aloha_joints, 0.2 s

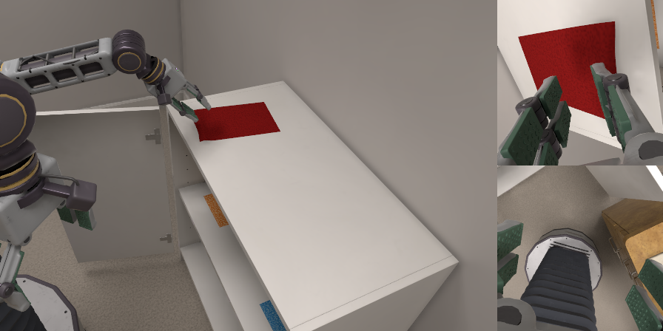R joints 70 21 -77 98 -108 98 -106, 506 23 1040, 0 0 -100, 0 -100 0, 112. L joints -15 6 35 113 7 -63 -76, 428 619 873, 49 43 -76, -55 -53 -65, 35. Torso joints 457. Camera 813 -171 1480, -20 71 -68, 94 34 7
[-0.270, 0.109, 0.619, 1.969, 0.114, -1.099, -1.325, 0.31, 1.229, 0.359, -1.338, 1.707, -1.877, 1.716, -1.853, 1.00, 0.457]

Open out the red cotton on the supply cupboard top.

[-0.176, 0.090, 0.651, 1.944, 0.054, -1.212, -1.235, 0.35, 1.229, 0.358, -1.338, 1.708, -1.877, 1.717, -1.853, 1.00, 0.456]
